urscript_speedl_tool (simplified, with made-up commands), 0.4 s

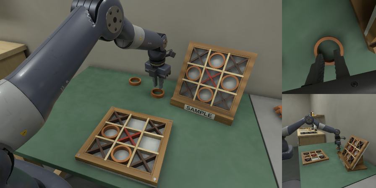R 93 448 727, 12 98 13, 77 0 -64, 21. Base. Camera 506, 1 57 82, 100 -2 0

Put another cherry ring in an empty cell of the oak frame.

speedl(in_tool([0.006, -0.001, 0.006, 0.01, 0.00, 0.04]), a=5)
rq_move(207)
set_base([0.000, 0.000, 0.000])
